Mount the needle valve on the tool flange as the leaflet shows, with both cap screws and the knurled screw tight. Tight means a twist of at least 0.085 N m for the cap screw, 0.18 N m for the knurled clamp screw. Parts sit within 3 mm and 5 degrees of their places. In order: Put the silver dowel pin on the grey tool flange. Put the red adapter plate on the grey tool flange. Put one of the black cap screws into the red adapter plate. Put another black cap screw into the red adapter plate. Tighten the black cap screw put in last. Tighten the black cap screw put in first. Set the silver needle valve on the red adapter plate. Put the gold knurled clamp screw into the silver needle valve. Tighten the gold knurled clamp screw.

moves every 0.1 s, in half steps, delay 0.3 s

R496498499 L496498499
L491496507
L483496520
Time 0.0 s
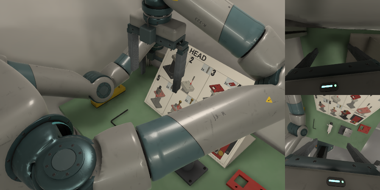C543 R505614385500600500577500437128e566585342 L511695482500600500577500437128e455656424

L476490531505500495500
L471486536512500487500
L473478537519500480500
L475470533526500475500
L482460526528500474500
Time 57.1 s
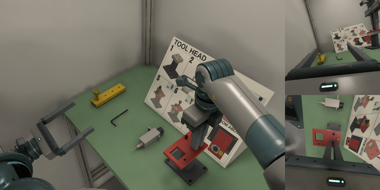C543 R537664366499600500578501562009e561603285 L444673407578477558561510421128e324694316

R496496499500360500500
R496494499500352500500e499498504
R496496499502350500500e500496502
R496496501502350500500e500496502 Le502498500
R496498499502350500500e500500500
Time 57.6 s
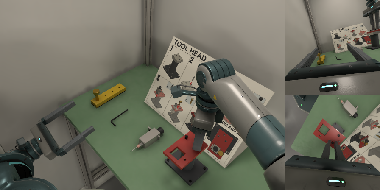C543 R538664366499600499523501597017e561604285 L444673407578477557561510421128e324694316

R496496499500348500500e499500504
R496498499500348500500e499500504
R498498502500348500500 Le502500500
R498500502500350500500
R498498502500350502500e502502502
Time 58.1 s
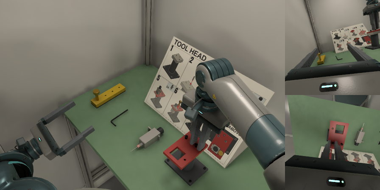C543 R537663366499600499427500568017e561603285 L444673407578477557561510421128e324694315

R498496502500350502500e500496500 Le499504504
R498496500500348502500e500496500
R498496500502348502500e501498496
R498498498502348500500 Le502498500
R498498498502350500500
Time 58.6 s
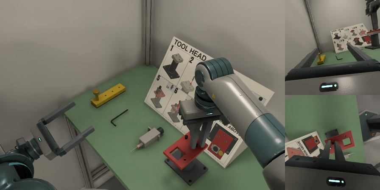C543 R537663366500600499405499470017e561604286 L444673407578477557561510421128e324695316

R498494500500350500500
R496496499500350500500
R496498499500348500500
R498498500500348500500
R498498498500348500500e500498500
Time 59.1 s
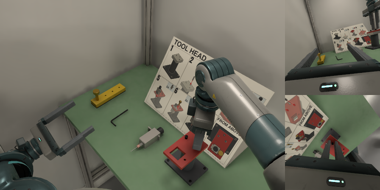C543 R538663366500600499480499402017e561603286 L444673407578477557561510421128e324693315

R498498500500350500500e500496500
R498498500500350500500e500496500
R498498500500348500500
R498500500500352500500
R498498500500386500500
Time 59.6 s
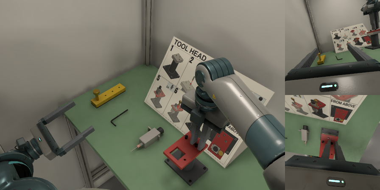C543 R538663366500600500576500435017e561604286 L444673407578477557561510421128e324694315

R496498499500432500500
hold
hold
hold
hold
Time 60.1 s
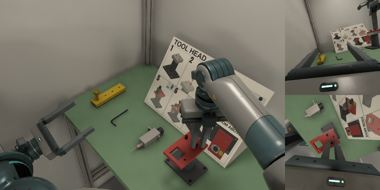C543 R538663366500600500600500509017e561604286 L444673407578477557561510421128e324693315

R496498499500544500483
R494500499500588500500
R492500499500626500500e500496502
R496500499500642498500
R496502499498648498500
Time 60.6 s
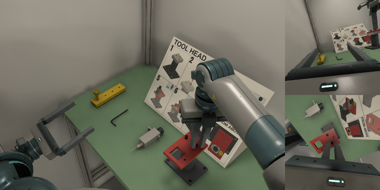C543 R537663366499600500600501501009e561604286 L444673407578477558561510421128e324693315

R496502497498650498500
R496504497500652500500
R498504498500652500500e500500498
R498504498500652500500e500498498 Le500502502
R498504498500650500500e500498498
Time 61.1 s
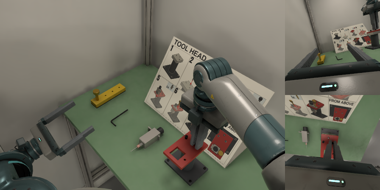C543 R537663366500600499555499417008e561604286 L444673407578477557561510421128e324693315

R498504498498650500500 Le502498500
R498502498498652500500
R497502495498652500500
R497504495498652498500
R497504495498650498500
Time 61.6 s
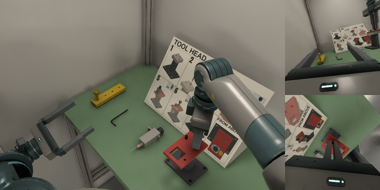C543 R537663366500600499455499411008e561604286 L444673407578477557561510421128e324694316

R497502495498650498500
R497502495498652500500e500498498
R497502495498652500500
R497502495498652500500
R497502495498650500500
